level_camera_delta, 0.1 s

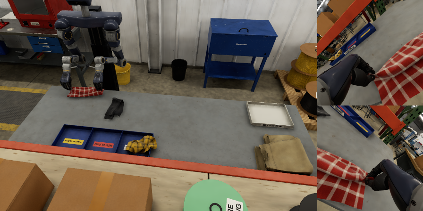R -776 1124 1371, -1 100 -10, -10 -10 -99, 0, tips 16 39 125, 21 52 126, 5 51 126, -13 47 122, -27 49 110. L -530 1121 1357, -1 99 -11, 9 11 99, 0, tips 14 -38 124, 22 -52 126, 2 -49 125, -12 -46 122, -27 -79 110. Base. Camera 1183, -1 70 71, 100 2 0

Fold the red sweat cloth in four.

R499483489495500501500t506544474i497474487m499487493r500500500l500500500 L499483488496500500500t507458476i495527486m504511493l500500500 B500500500
